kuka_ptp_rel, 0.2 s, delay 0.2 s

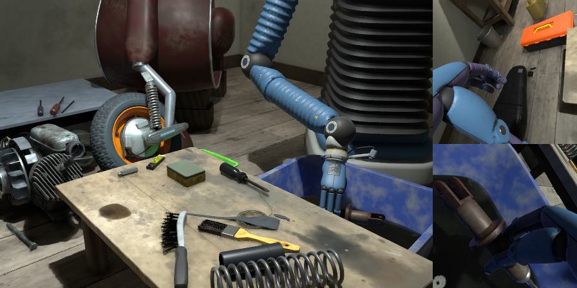R joints 18 23 -32 96 -12 -59 57, 606 -203 118, 0 0 -100, 97 -25 0, 24, tips 13 23 147, 21 62 144, 6 62 143, -10 66 139. L joints 66 2 -31 94 7 -100 32, 875 -15 653, 0 0 -100, -100 0 0, 116, tips 15 27 139, 23 -111 142, 6 -111 142, -11 -112 137. Torso joints 105. Camera 1708 -417 770, -92 -10 -38, -10 99 -1

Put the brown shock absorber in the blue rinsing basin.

R: PTP_REL {A1 0.55, A2 -1.29, A3 -0.24, A4 -4.42, A5 -1.52, A6 3.13, A7 1.19}
R: GRIP(9.3)
L: PTP_REL {A1 -0.06, A2 0.01, A3 -0.01, A4 -0.01, A5 -0.01, A6 0.04, A7 0.01}
